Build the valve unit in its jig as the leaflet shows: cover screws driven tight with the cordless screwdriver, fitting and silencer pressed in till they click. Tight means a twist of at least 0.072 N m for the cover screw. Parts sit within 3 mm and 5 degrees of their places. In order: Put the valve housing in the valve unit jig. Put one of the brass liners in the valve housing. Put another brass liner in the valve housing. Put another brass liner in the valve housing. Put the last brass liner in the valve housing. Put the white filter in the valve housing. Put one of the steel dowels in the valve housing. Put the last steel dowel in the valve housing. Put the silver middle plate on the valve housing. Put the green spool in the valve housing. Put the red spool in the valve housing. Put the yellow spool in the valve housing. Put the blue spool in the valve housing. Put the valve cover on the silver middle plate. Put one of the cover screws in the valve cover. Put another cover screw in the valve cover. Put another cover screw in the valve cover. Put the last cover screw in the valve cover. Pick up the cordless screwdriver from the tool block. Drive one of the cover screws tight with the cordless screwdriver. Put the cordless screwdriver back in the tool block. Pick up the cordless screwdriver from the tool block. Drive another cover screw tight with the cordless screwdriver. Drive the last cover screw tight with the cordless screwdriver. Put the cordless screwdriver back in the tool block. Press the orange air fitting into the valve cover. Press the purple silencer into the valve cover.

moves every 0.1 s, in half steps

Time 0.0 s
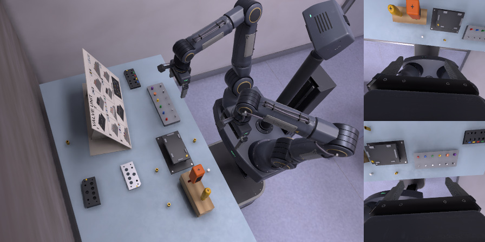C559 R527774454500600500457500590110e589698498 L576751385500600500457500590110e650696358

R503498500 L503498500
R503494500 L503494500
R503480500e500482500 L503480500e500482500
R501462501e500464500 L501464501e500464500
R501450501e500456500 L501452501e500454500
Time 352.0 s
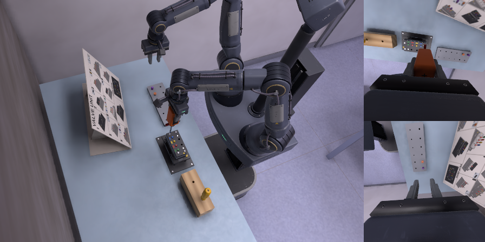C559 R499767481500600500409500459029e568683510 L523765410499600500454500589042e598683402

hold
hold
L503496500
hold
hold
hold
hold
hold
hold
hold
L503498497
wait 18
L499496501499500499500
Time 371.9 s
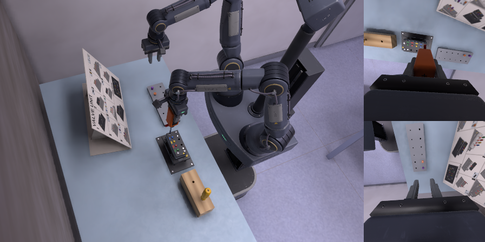C559 R500766481500600500409500459029e568683510 L523767411500600499454501589042e597684402

L504502498
hold
L501502499501502499500
L501500499501506499500
L503500500500510500500
L503500500500512500500
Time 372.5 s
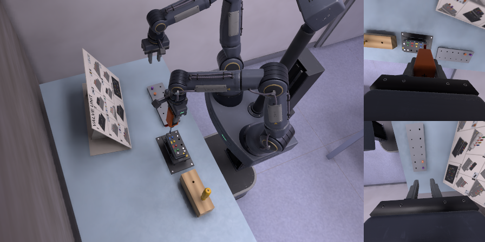C559 R499766481500600500409500459029e568683510 L523767411500600499457501590042e596684402

L503500500500512500500
hold
L501496499500496500500
hold
hold
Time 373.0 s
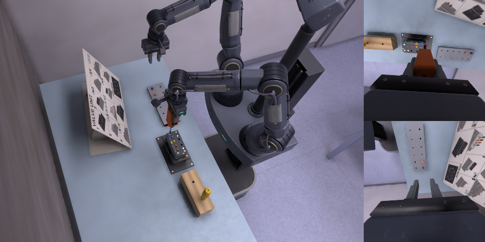C559 R499766481500600500409500459029e568683510 L523767411501600499459501591042e596684402

hold
hold
L503492500
L503486500
L503480500
L504474501
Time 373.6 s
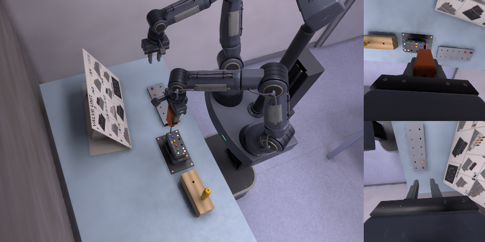C559 R500766481500600500409500459029e569683510 L523765411501600499459502591042e596684402

L504474501
L504474501
L516482501500498503500
L520492502501496501500
L524496503501496501500
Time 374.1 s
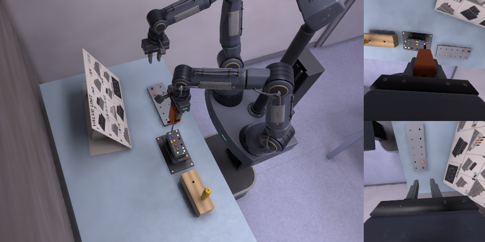C559 R500766481500600500409500459029e569683510 L525761412500600499458500591042e600682401

L522498506500496500500
L520498508500496500500
L520500508
L521502503501496501500
L519504503
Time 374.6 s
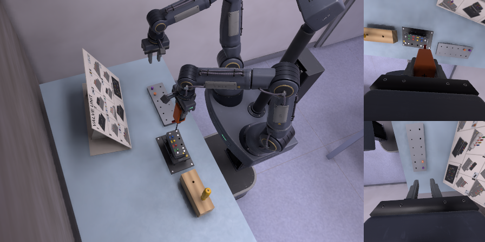C559 R500766481500600500409500459029e568683510 L530762413499600500455500589042e604681400

L511504502
L506504500
hold
hold
L503498500
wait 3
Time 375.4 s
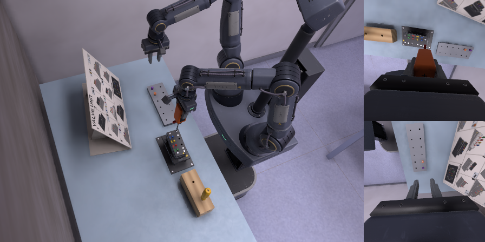C559 R500766481500600500409500459029e568683510 L531764414499600500455500589042e604681400

L501492499
L503488497
L508488497
L516488501499500501500
L518490501
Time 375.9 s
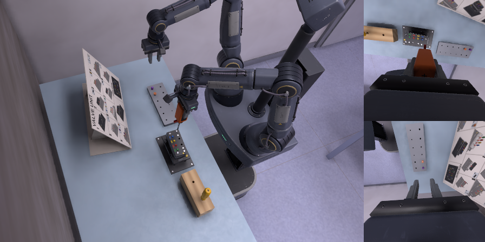C559 R500766481500600500409500459029e568683510 L532762414499600499455500589042e606680400

L527492500499500504500
L527496497
L528496499499500504500
L523498499
L520504499499500501500
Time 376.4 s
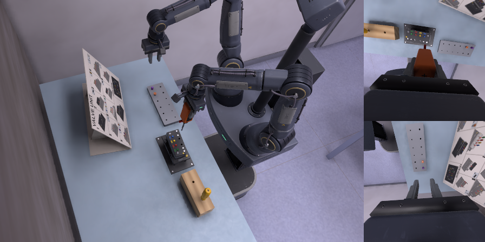C559 R500766481500600500409500459029e568683510 L538762414496600498455500589042e612678397

L511512499
L508516500
L506518500
L504520498
L501520499
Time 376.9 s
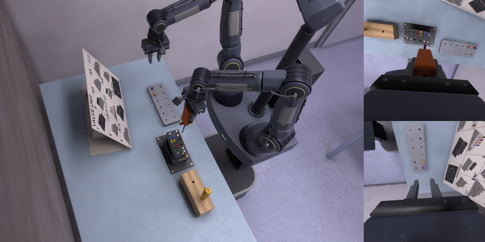C559 R500766481500600500409500459029e568683510 L539767414496600498455500589042e612679397

L503520497
L503520497
L503520497
L503520500
L503518500
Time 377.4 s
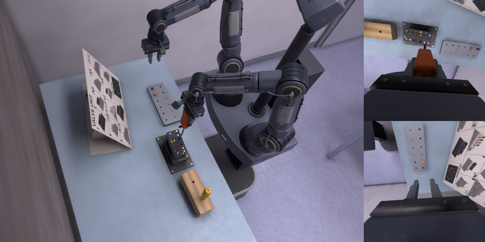C559 R500766481500600500409500459029e568683510 L539773414496600498455500589042e610679399

L503514500
L503508500
L503502500
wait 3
L501498499
L500498497
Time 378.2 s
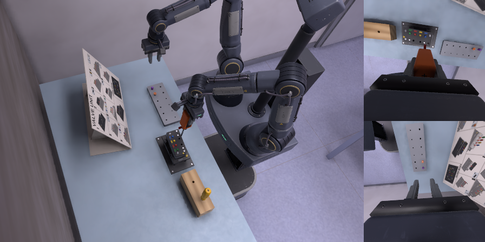C559 R500766481500600500409500459029e568683510 L539775414496600498455500589042e608680399

hold
L500496497
L500496497
L499496499
L499498499
